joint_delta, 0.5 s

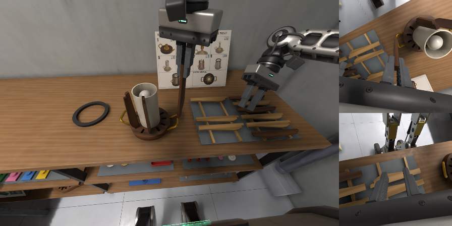R joints 109 60 -117 85 -46 100 22, 380 -300 149, -48 38 -79, 9 92 39, 31. L joints 136 -3 -115 77 -38 81 27, 394 -68 279, 0 0 -100, 61 79 0, 7. Torso joints 415. Base. Head -5 48. Camera 119 -7 427, 67 -6 -74, -9 -100 0

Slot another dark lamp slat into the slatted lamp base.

R507527520560404512339500 L471521538524454510322493 B500500500
